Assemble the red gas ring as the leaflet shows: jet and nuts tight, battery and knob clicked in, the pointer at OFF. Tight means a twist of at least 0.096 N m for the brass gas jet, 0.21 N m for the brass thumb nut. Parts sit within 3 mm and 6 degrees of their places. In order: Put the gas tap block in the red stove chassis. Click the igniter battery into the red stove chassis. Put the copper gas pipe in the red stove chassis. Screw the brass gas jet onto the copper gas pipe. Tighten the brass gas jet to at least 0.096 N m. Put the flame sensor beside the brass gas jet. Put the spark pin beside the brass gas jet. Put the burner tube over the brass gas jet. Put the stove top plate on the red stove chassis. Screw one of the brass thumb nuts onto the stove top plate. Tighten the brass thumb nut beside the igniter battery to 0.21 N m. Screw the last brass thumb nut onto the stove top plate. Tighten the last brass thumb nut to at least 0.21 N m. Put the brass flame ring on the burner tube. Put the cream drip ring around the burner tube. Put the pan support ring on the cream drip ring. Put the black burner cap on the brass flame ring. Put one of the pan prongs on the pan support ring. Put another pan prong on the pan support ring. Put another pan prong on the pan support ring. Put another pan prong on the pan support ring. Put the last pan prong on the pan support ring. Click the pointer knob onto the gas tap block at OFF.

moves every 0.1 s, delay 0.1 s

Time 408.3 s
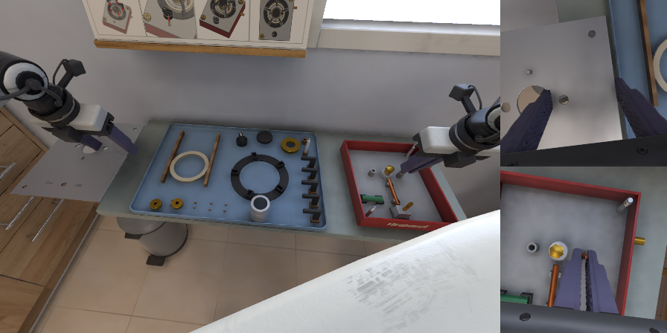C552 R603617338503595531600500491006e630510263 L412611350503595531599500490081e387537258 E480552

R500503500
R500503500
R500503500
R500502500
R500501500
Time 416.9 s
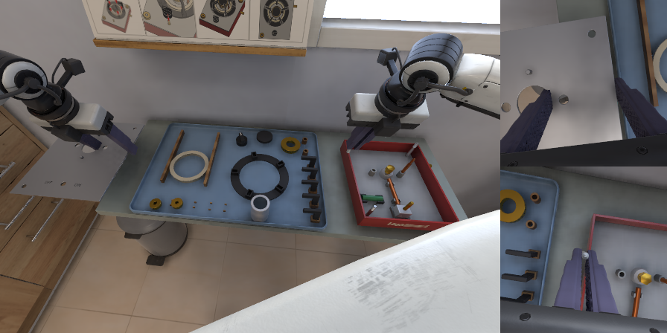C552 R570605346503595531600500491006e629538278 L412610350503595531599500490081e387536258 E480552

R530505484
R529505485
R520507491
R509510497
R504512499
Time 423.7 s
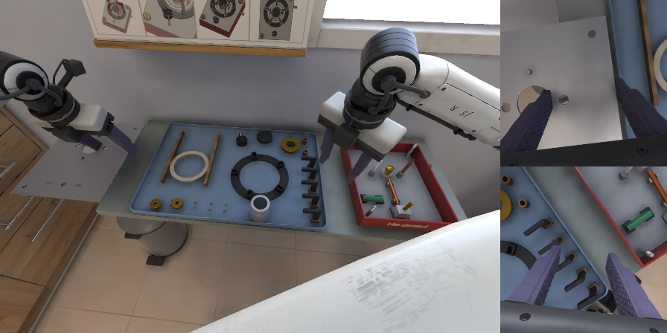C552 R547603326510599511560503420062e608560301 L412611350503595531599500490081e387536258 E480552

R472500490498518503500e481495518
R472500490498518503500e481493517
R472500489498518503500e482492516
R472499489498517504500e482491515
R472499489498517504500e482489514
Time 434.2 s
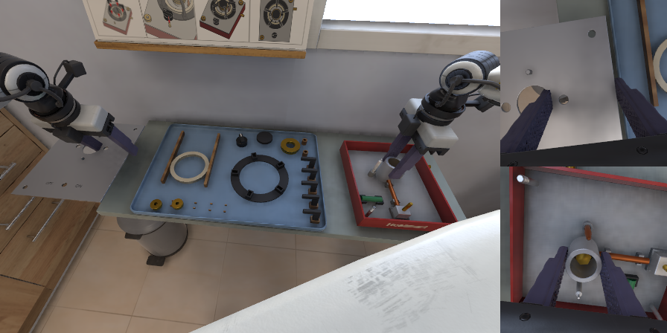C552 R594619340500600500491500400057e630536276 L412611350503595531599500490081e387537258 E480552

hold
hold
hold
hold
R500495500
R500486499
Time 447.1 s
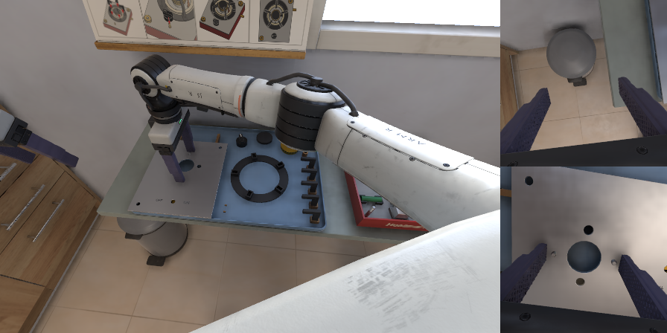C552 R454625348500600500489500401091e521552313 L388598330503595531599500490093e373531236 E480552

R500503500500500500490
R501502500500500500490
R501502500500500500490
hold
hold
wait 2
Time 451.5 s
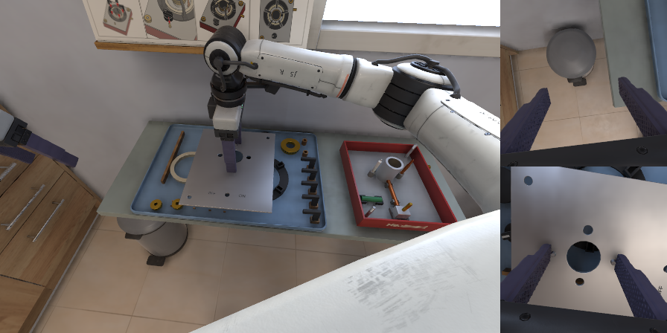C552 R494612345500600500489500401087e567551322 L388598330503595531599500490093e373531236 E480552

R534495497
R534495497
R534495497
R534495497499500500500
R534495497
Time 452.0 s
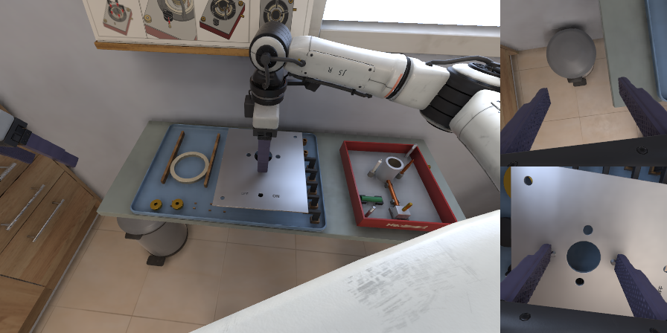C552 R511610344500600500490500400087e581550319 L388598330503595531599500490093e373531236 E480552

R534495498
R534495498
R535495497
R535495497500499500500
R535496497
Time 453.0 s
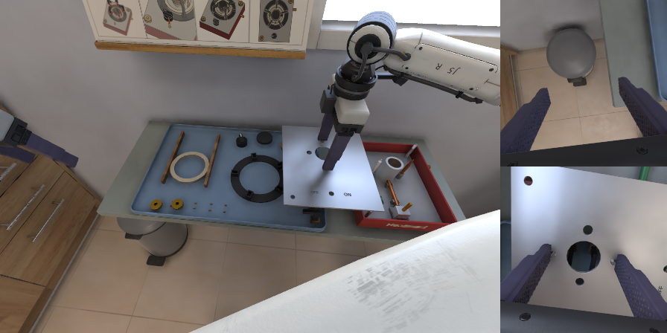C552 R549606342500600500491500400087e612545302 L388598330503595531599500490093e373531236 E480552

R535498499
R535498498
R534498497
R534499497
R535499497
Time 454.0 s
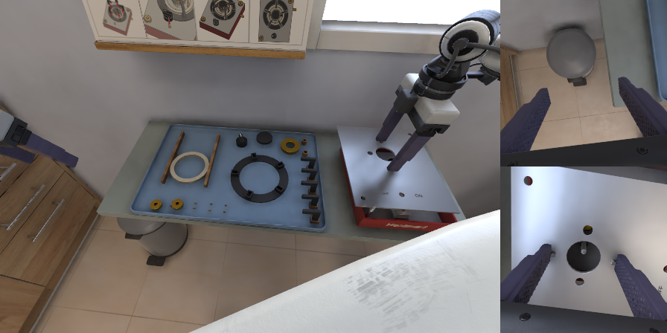C552 R586605341500600500491500400087e629537279 L388598330503595531599500490093e373531236 E480552

R514499499
R513500499
R511500499
R506500499
R502499499
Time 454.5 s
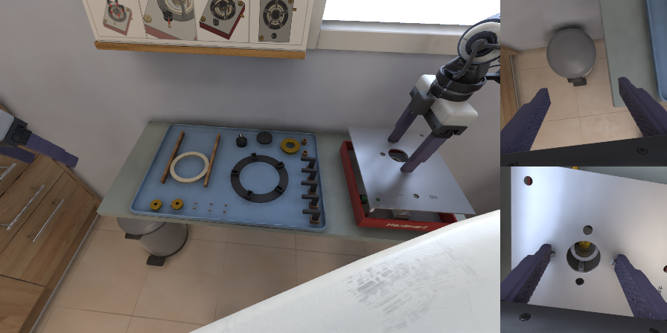C552 R593605340500600500491500400087e630535275 L388598330503595531599500490093e373531236 E480552

hold
hold
R500500500
R501501499
R501502499500499500500
R500502499
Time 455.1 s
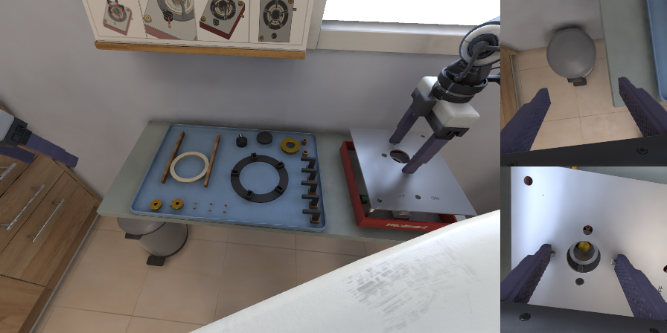C552 R594606340501600500491500400087e631535274 L388598330503595531599500490093e373531236 E480552

R500503499
R500504499
R500504500
R499503500
R499503500
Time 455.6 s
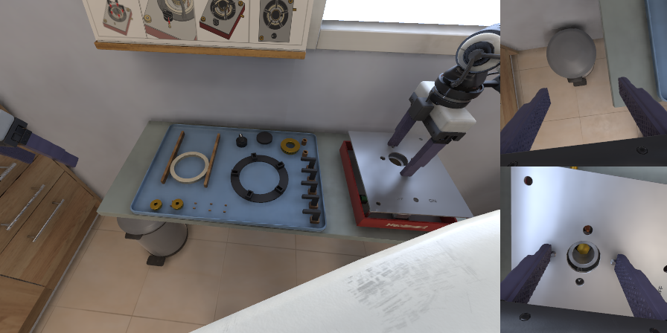C552 R594609340501600500491500400087e631535275 L388598330503595531599500490093e373531236 E480552

R500503500
R500504500
R500503499
R500501499
hold
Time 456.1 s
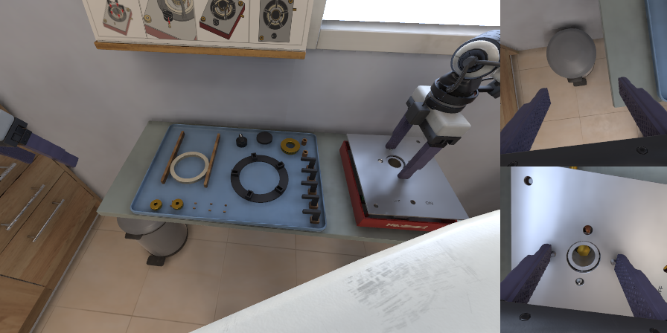C552 R594611339501600500492500400087e630535275 L388598330503595531599500490093e373531236 E480552

R500499500
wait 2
R500499500
hold
R500500500
hold
R500500500
R500500500
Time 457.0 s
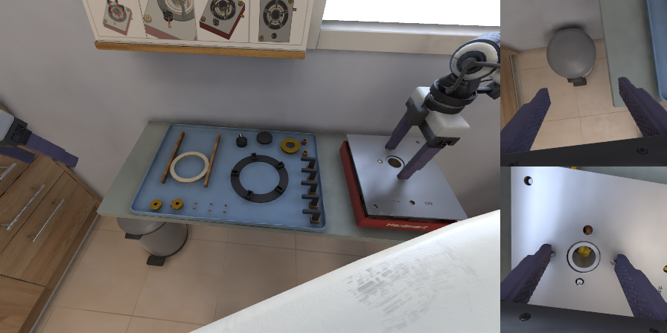C552 R594612340501600500492500400087e630535275 L388598330503595531599500490093e373531236 E480552

R500501499
R500501499
hold
R500500500
R500501500
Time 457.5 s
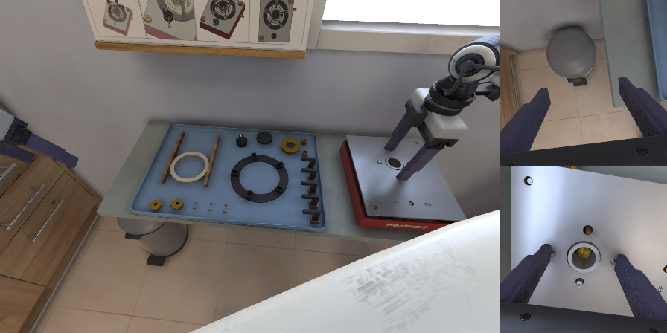C552 R594613340501600500492500400087e630535275 L388598330503595531599500490093e373531236 E480552

R500501500
R500500500
R500500500
hold
hold
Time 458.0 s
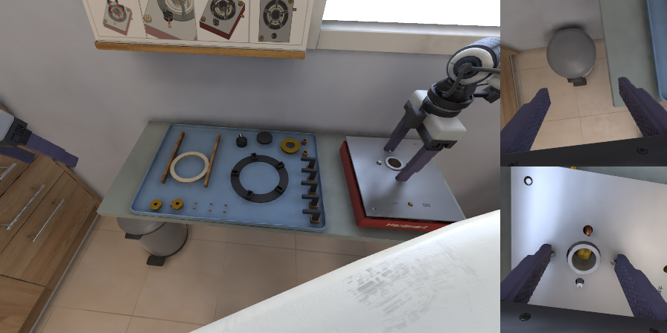C552 R594614340501600500491500400087e630535275 L388598330503595531599500490093e373531236 E480552

hold
R500500499
R500502499
R500503499
R500502500
R500502500
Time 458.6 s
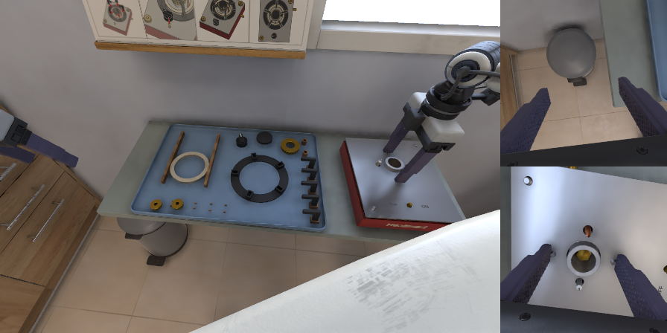C552 R594615340501600500491500400087e630535275 L388598330503595531599500490093e373531236 E480552

R500502500
R500502499
R500502499
R500502500
R500502500
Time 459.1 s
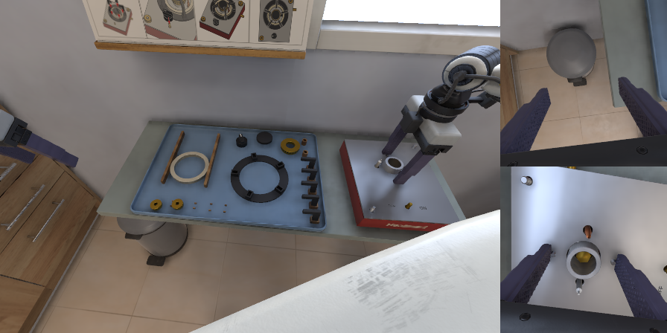C552 R594617340500600500491500400087e630536276 L388598330503595531599500490093e373531236 E480552

R500502500
hold
R500502500
hold
hold
R500504500500500500514
R500504500500500500511
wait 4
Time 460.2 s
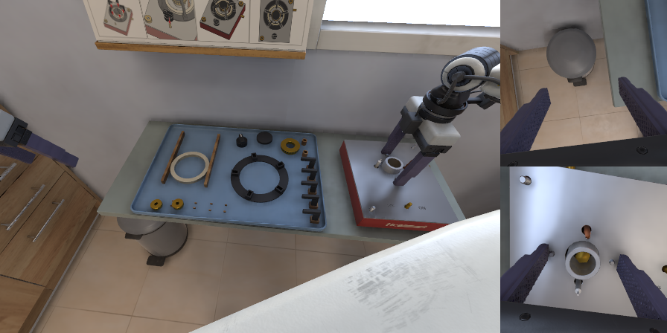C552 R594618340500600500491500400098e630536276 L388598330503595531599500490093e373531236 E480552

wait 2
R500497500
R500485500
R500475500
R500471500
R500477500
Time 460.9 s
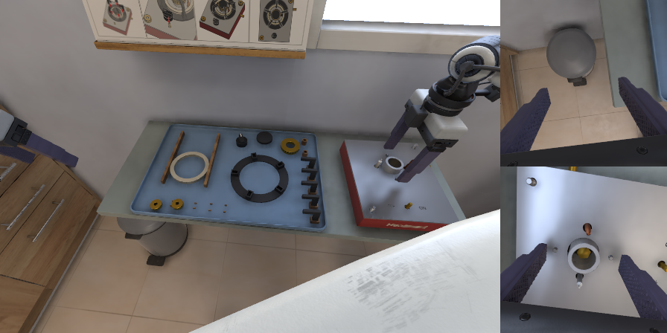C552 R594610340500600500491500400098e631535275 L388598330503595531599500490093e373531236 E480552

R500490500
hold
hold
R500500500
R498500499500499500460
R487498497500497500460
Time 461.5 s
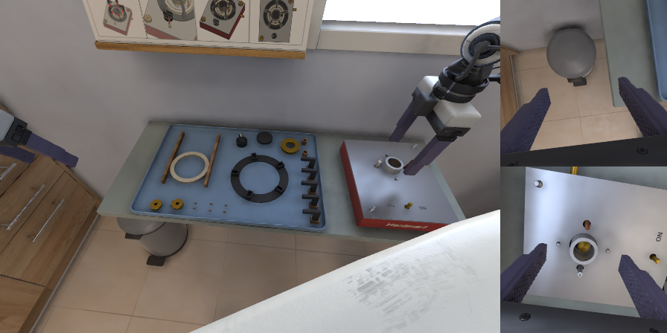C552 R594606340501600500491500400098e631534275 L388598330503595531599500490093e373531236 E480552

R475497493500494500460
R469496491500493500460
R468496491500493500472
R468497492500493500500
R467497492500492501500
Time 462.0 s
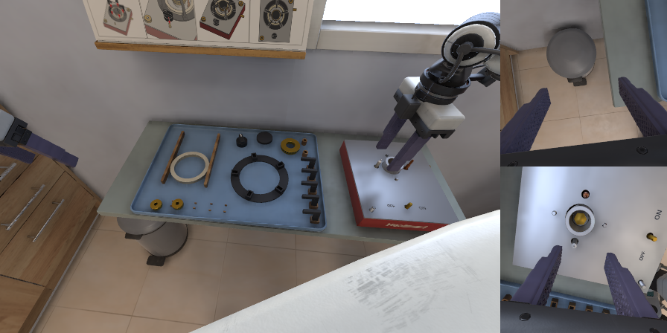C552 R580604336501600500503500400058e628537280 L388598330503595531599500490093e373531236 E480552

R460499492500489501500
R453501492499487500500e483510530
R450502493499485500500
R450501493500485500500
R450501492500485500500
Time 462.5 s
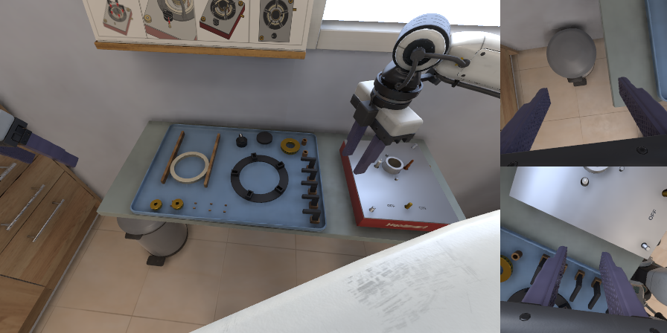C552 R556604332501600500526499403045e618543295 L388598330503595531599500490093e373531236 E480552

R450501493500485501500
R450502494500485501500
R451502494500485500500
R450502492500485500500
R450502492500484501500
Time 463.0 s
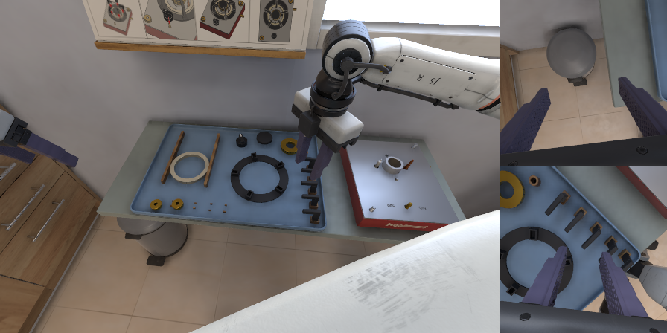C552 R531604328501600500550500413045e602548309 L388598330503595531599500490093e373531236 E480552

R450501493500484501500e457503521
R451501492500485501500
R451501492500485500500
R450501492500485500500
R450501492500485501500
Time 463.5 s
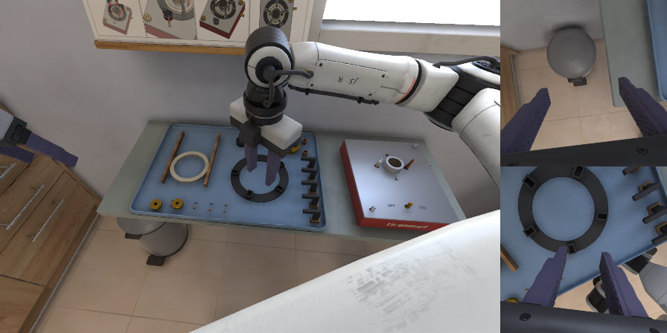C552 R504605324501600500573499432045e577550321 L388598330503595531599500490093e373531236 E480552

R450501493501485501500
R450501493501485501500
R451502493500486501500
R459507495500488501500
R468512497500491501500
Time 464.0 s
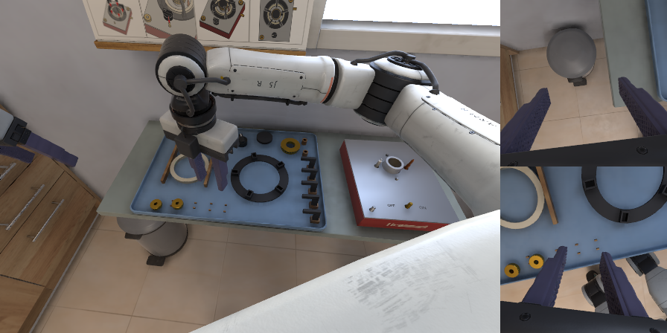C552 R476606320501600500589499455045e550550323 L388598330503595531599500490093e373531236 E480552

R472515497500493501500
R472515497501493501500
R472515497501492501500
R474515497500493501500
R482514499500496501500
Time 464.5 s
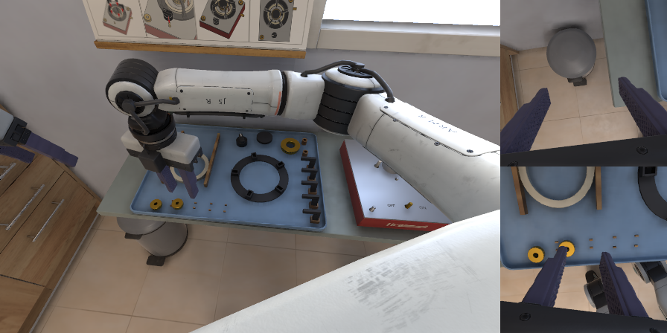C552 R460613318501600500595499470045e534551319 L388598330503595531599500490093e373531236 E480552

R491514500
R495514501
R496513501
R498508500
hold
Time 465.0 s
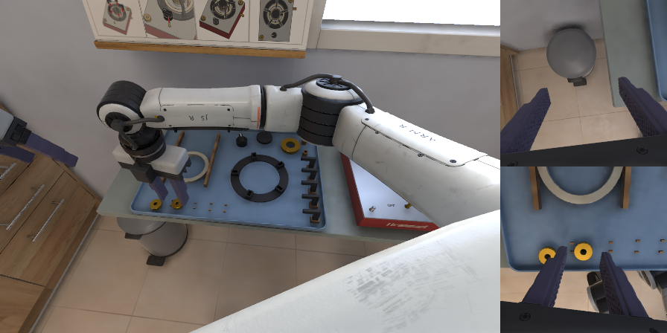C552 R454622318500600500596500473045e529555316 L388598330503595531599500490093e373531236 E480552

hold
hold
R500504501500500500495
R500508501
R500510500
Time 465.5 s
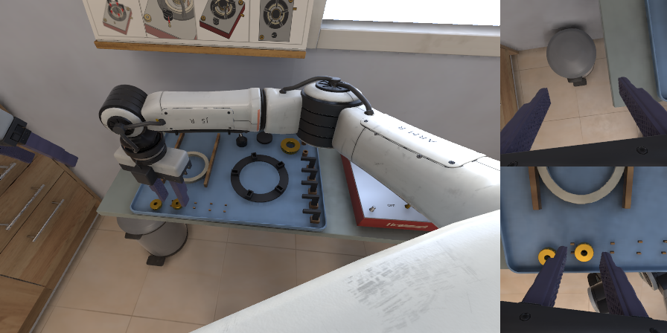C552 R454622318500600500596500473045e529555316 L388598330503595531599500490093e373531236 E480552

R501510501
R501508501
R500506500
R500505499
R500504499
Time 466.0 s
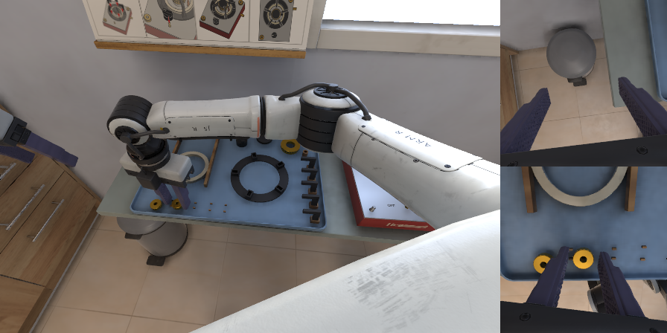C552 R454627318500600500596500473040e529557316 L388598330503595531599500490093e373531236 E480552

R500502500
hold
hold
R500500500500500500496
hold
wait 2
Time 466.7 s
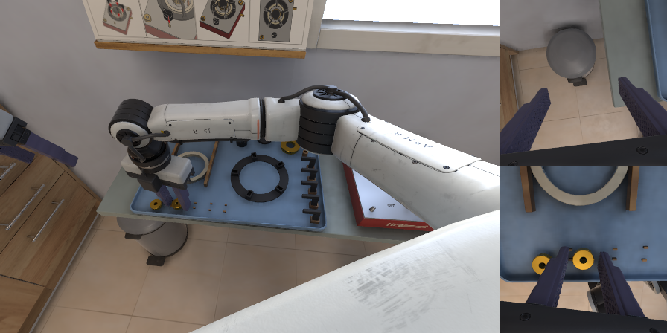C552 R454628318500600500596500473037e529557316 L388598330503595531599500490093e373531236 E480552

R500500500500500500496
hold
R500500500500500500496
hold
R500500500500500500496
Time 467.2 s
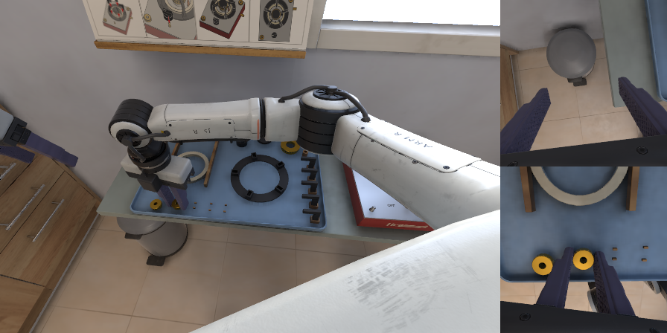C552 R454628318500600500596500473027e529557316 L388598330503595531599500490093e373531236 E480552

hold
R500500500500500500496
hold
hold
R500500500500500500505
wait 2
R500494500
R501486500500499500500
R508479501500497500500
R516476501500496500500
R519475500500495500500
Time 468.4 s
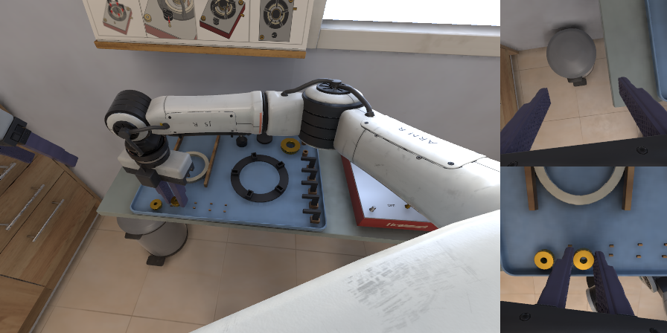C552 R455623318500600500597500475027e531555317 L388598330503595531599500490093e373531236 E480552

R522477499500494499500
R531485498500492499500
R542494497499490499500
R547497496499489499500
R548497495499489499500e545503503
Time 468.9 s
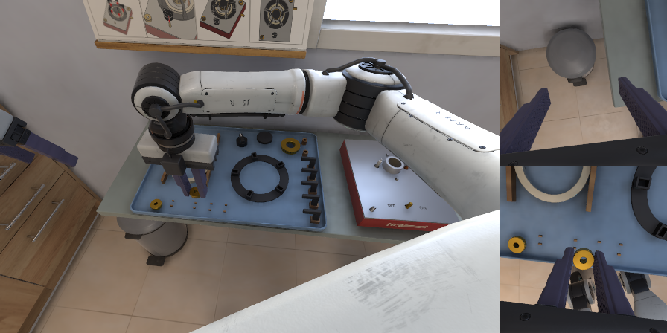C552 R474613318500600501600500491027e551551323 L388598330503595531599500490093e373531236 E480552

R547497495499489499500
R547497496499489499500
R548498497500489499500
R549498496500489499500
R548497496499489499500
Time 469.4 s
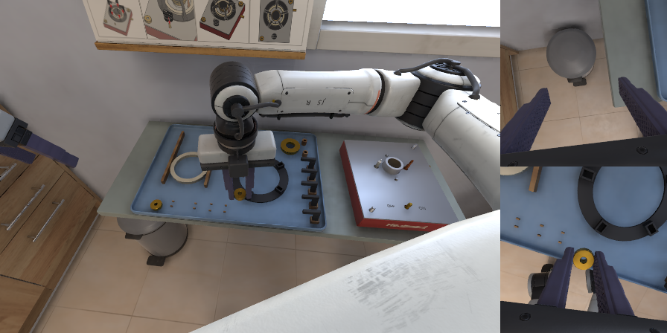C552 R497612315500600501600500510027e572551322 L388598330503595531599500490093e373531236 E480552

R547497496499489499500
R547497496499490499500
R548497496500490499500
R548497497500489500500
R547497497500489500500
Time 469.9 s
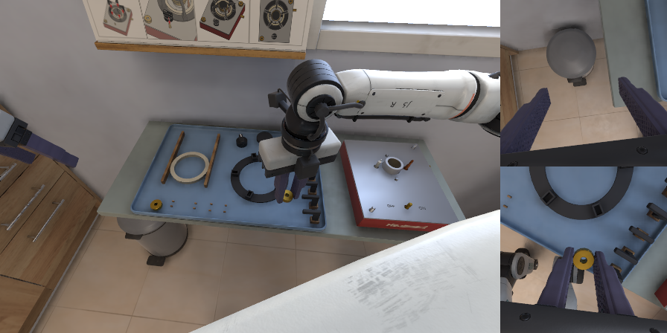C552 R523610313500600501595500530027e598548312 L388598330503595531599500490093e373531236 E480552

R546498497499489499500
R546498496499489499500
R547498496500490499500
R547498496500490499500
R539499496500492499500
